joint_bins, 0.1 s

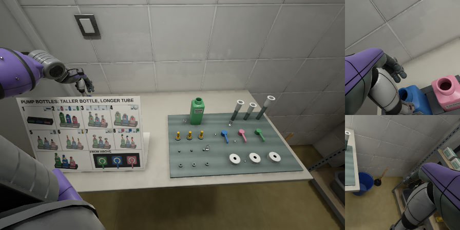R joints 94 83 -37 109 -96 90 -157, 438 -399 409, 0 0 -100, 100 0 0, 96, tips 15 -12 123, 21 106 124, 4 106 125, -13 107 122. L joints 110 111 -103 93 66 -44 44, 311 677 166, 4 -2 -100, -65 -76 -2, 49, tips 15 -15 124, 24 -79 125, 7 -78 125, -10 -41 65. Torso joints 465. Base. Head 37 46. Camera 134 49 554, 56 42 -72, 60 -80 0

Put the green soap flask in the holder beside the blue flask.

129 128 128 128 128 129 128 255 128 128 128 128 128 128 128 128 128 128 128 128 128 124 130 139 119 120 144 136 128 128 128 128 128 128 128 128 128 128 128 128 127 128 128 128 128 128
